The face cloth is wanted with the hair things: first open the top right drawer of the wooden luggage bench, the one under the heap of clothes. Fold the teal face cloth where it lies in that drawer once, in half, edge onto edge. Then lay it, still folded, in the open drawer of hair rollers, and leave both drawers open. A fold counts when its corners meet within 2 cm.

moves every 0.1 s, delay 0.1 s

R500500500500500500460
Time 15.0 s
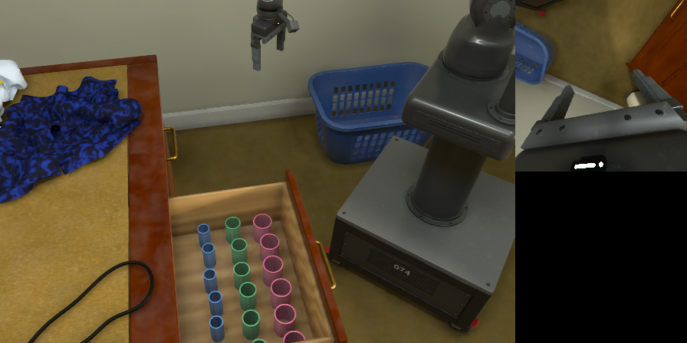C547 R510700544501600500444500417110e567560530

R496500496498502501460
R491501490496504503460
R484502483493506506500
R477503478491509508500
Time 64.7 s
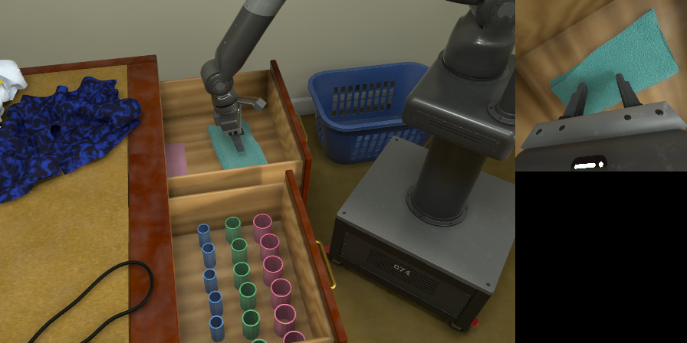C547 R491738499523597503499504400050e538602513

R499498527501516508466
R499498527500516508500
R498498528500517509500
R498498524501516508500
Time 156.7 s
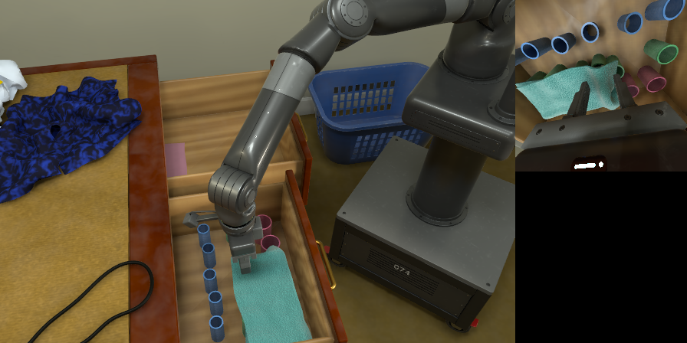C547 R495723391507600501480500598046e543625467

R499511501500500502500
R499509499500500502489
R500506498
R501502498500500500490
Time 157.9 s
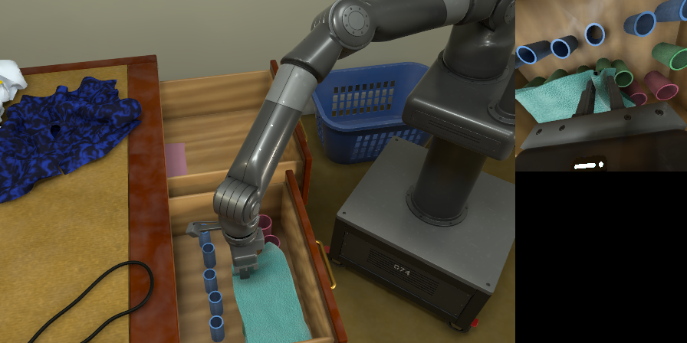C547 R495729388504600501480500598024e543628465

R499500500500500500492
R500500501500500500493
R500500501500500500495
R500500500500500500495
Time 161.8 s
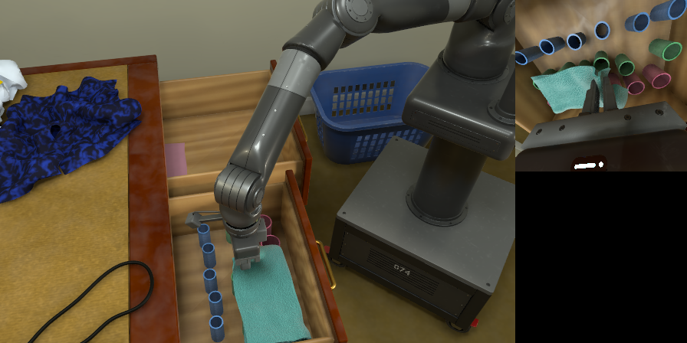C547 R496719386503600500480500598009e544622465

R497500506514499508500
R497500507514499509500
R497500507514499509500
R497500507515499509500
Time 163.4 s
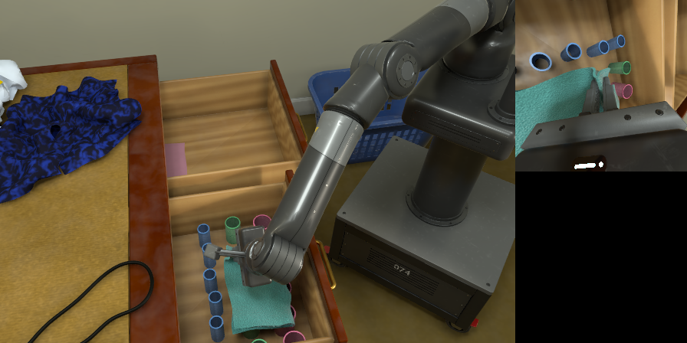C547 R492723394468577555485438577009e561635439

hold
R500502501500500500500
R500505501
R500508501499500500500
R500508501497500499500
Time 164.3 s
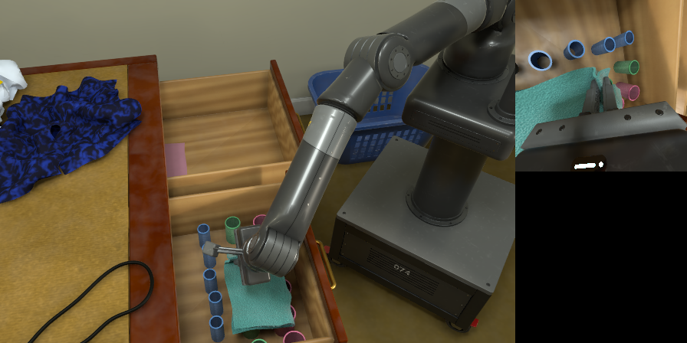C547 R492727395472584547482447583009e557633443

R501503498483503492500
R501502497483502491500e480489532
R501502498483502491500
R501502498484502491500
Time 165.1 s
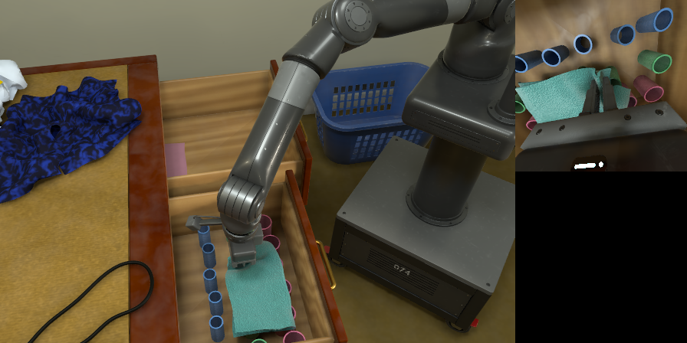C547 R492729393497600506481494598009e543625466

hold
hold
hold
hold
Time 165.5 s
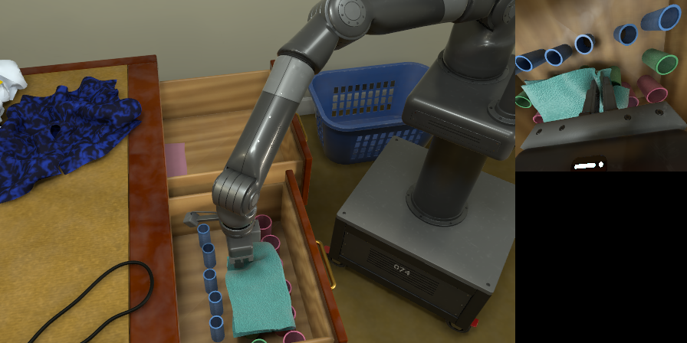C547 R492729393500600501482499598009e542626469

hold
R500500500499500500500
hold
R500497501
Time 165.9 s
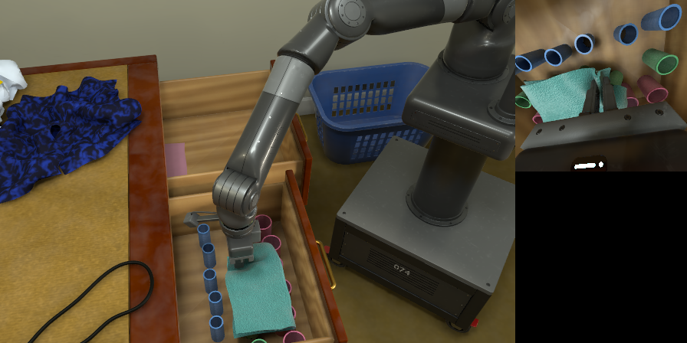C547 R492729393500600501482499598009e542626469

R501495502498499499500
R501492502
R501491501
R502488499
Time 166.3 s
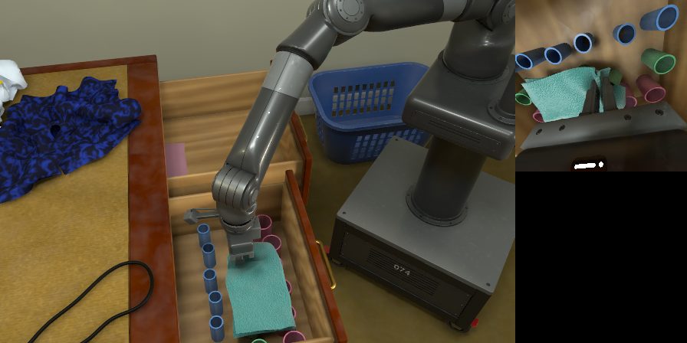C547 R493727394501600499481501598009e541624471

R503487499
R503485498500499500500
R502485498
R502486498
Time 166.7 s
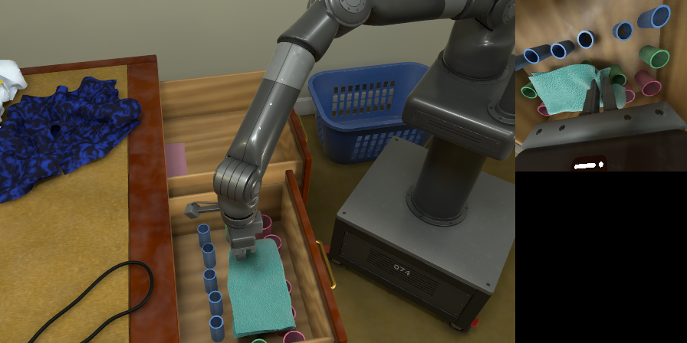C547 R493722393500600499481501598009e541620471

R502488499499499500500
R501492500
hold
hold
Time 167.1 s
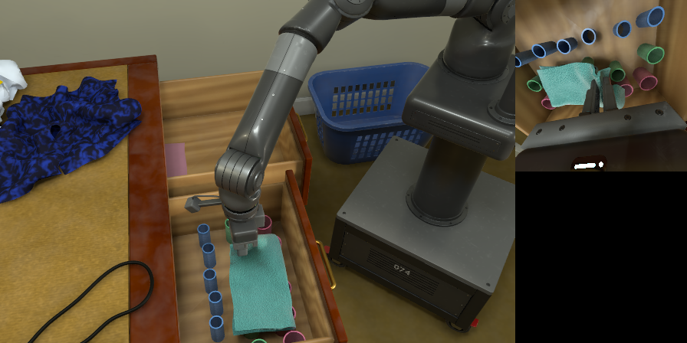C547 R494717393500600499480501598009e542616472

R500500499
hold
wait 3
R500498500
R502489497
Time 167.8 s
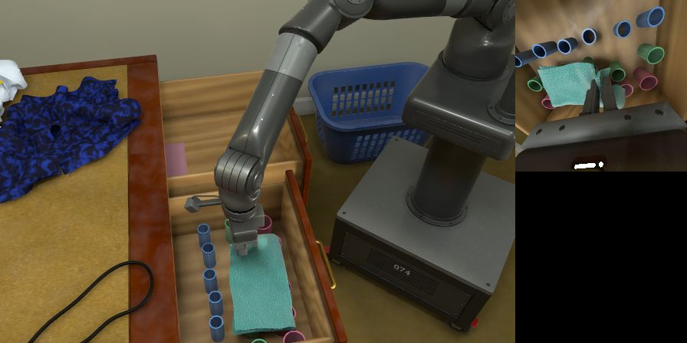C547 R494717393500600499480501598009e542616472

R503478493500500500500
R505471490
R506468489500500500500
R507468486500500501500
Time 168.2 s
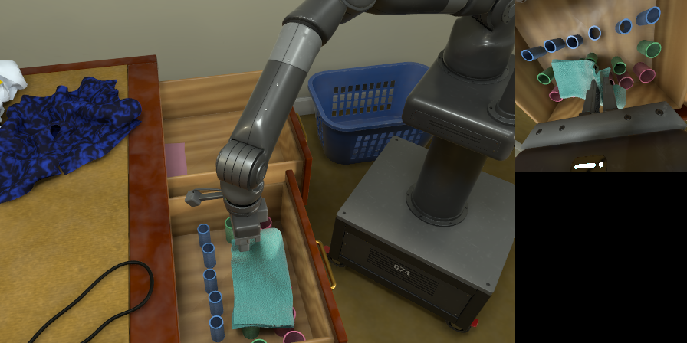C547 R495709390500600499480501598009e543612471

R508469484
R509471482499500501500
R510472482499500502500e507488493
R510472482499500502500e507488493
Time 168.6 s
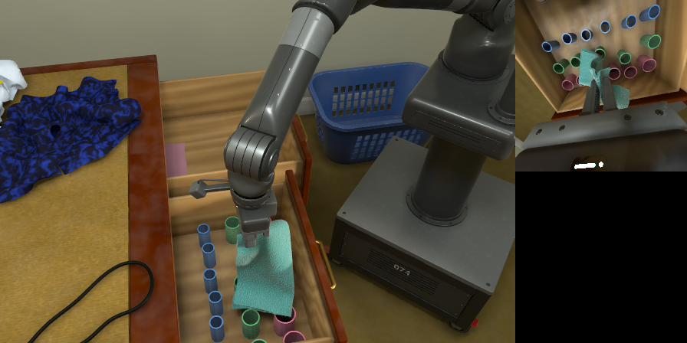C547 R499696384499600499480500598009e546605468

R510471482498500501500e508487494
R510470483497501501500e507486496
R509469486496501501500
R508468491496501501500
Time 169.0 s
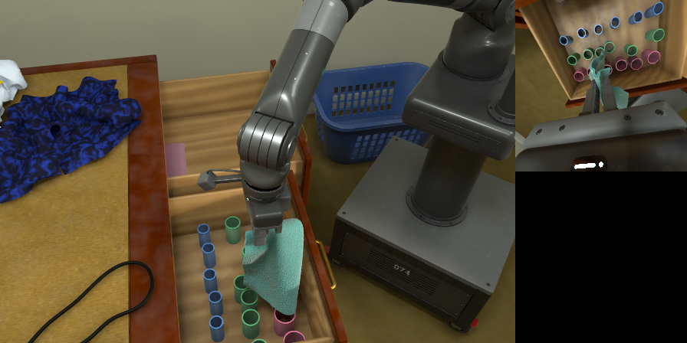C547 R503684376496600497481502598009e550600465

R505466498496501501500
R502466512497501501500
R499467525498502500500
R497469533498502499500
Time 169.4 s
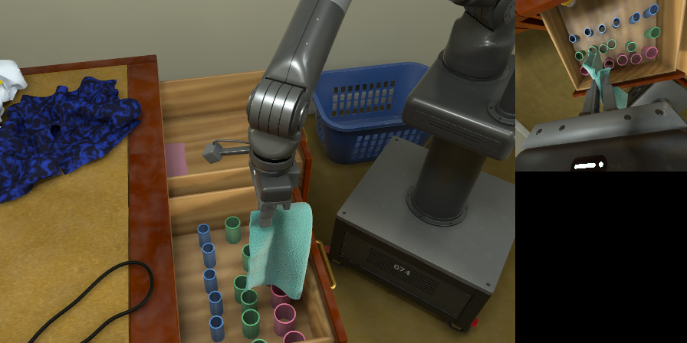C547 R505668377494600493482506598009e552590469

R496472536498502499500
R494477540
R494483543499501499500
R493489547500502499500
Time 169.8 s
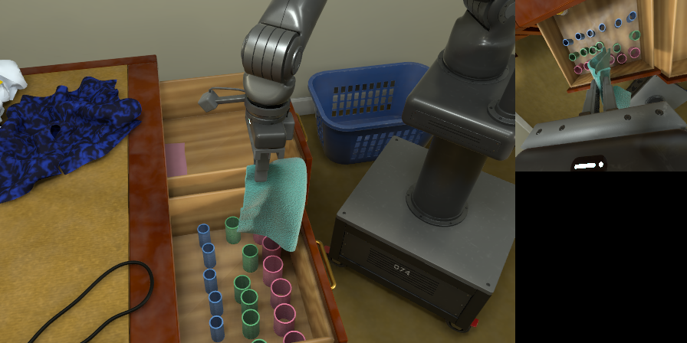C547 R503657393494599491485508598009e553579484

R492493549501502499500e502487536
R491498550502502499500e502490535
R491501551502502499500e503490534
R491501551502502499500e505490532
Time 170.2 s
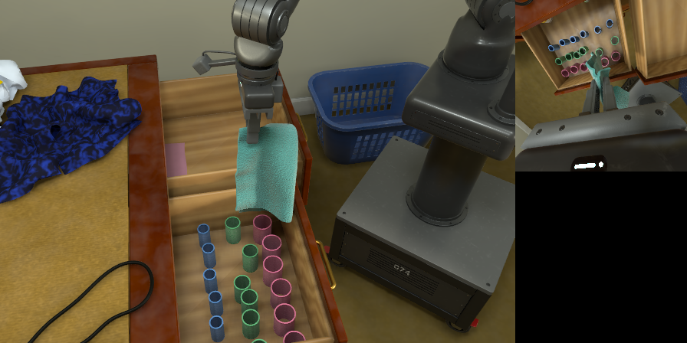C547 R499655414495600493487507599009e554572500

R491501551e506491531
R492502551502501499500e507492531
R492501551502502499500e507493529
R491501551502502499500e508494528
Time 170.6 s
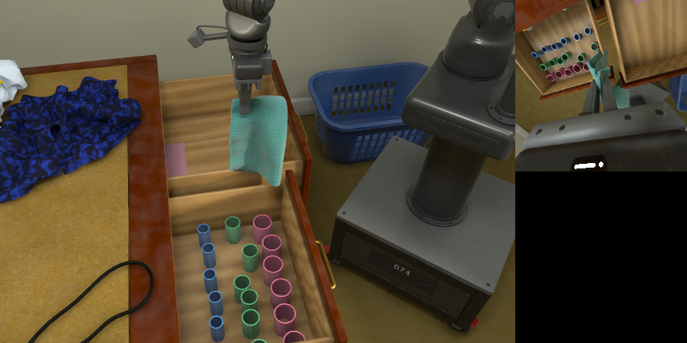C547 R495656436496600495488504599009e557568514

R491501551502502499500e508495527
R491501551502502499500e508496526
R491501549502502500500e508496524
R493501540e507497519
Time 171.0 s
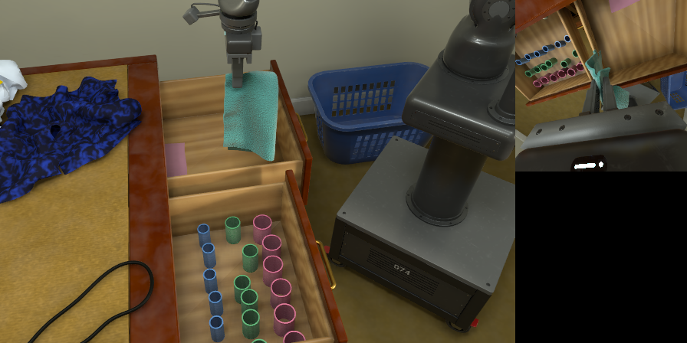C547 R491656458497600498491502600009e560566526

R496501529501501500500e505499513
R498500515e502500506
R499500505501501500500e500500501
hold
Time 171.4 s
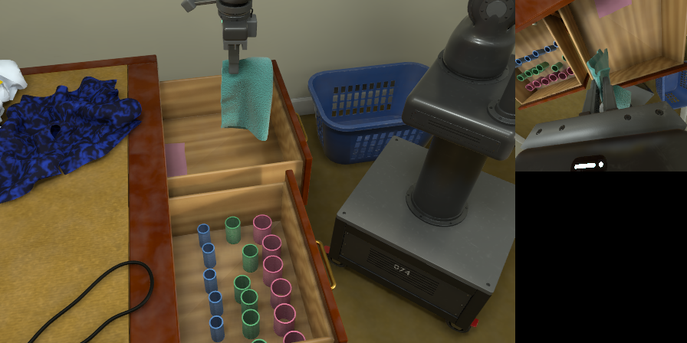C547 R489657468496600499491501600009e563565532

hold
hold
hold
hold
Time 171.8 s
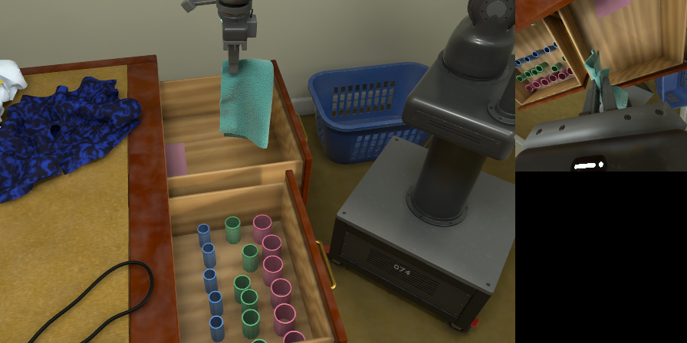C547 R489657468496600499491501600009e562565532

R500499500501501500500
hold
hold
R500500500
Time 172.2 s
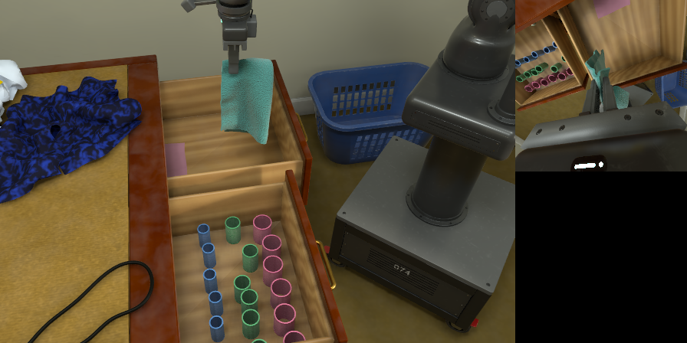C547 R489657468496600500492500600009e562565532

hold
hold
hold
hold
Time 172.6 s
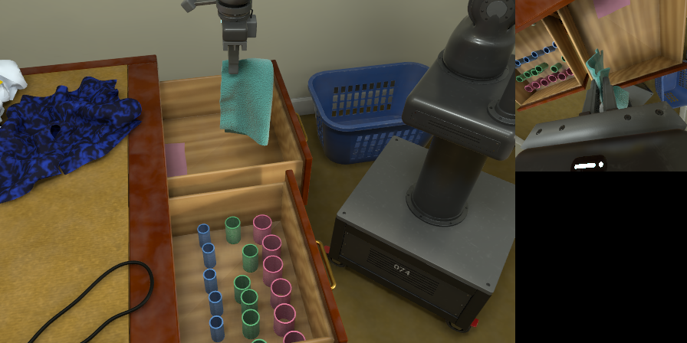C547 R489657468496600500492500600009e562565532

hold
hold
hold
hold
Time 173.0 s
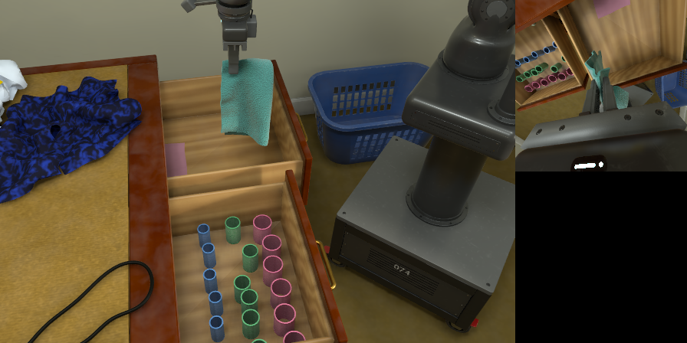C547 R489657468496600500492500600009e562565532

hold
hold
hold
hold
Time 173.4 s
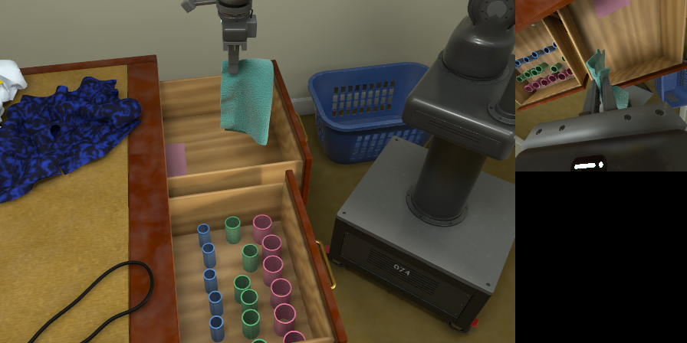C547 R489657468496600500492500600009e562565532

hold
hold
hold
hold
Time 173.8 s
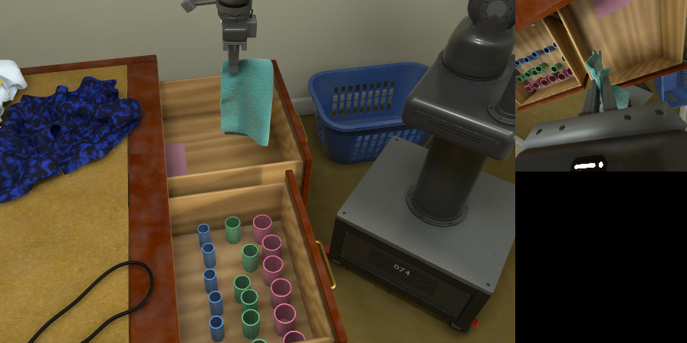C547 R489657468496600500492500600009e562565532

hold
hold
hold
hold
